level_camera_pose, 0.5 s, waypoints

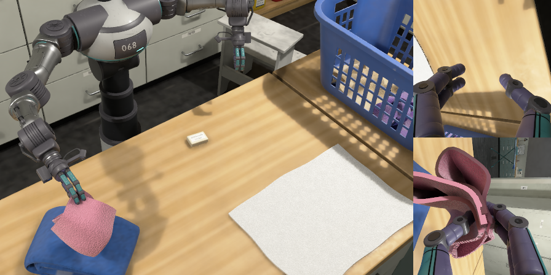R -222 879 678, 61 34 -72, 21 -94 -26, 5, tips 0 -11 95, 8 5 98, -8 6 99. L 143 937 1232, 7 87 -48, -12 48 87, 32, tips 0 22 96, 8 -21 97, -8 -21 97. Camera 1076, 4 71 70, 100 -5 0
R445720419561534428521406474005t500500500i500500500m500500500 L536734558507587452488548587032t500500500i500500500m500500500

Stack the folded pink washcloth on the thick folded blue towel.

R450731421561534428521406474000t500523487i500479487m500477486 L536734558507587452488549587033i500501500m500501500
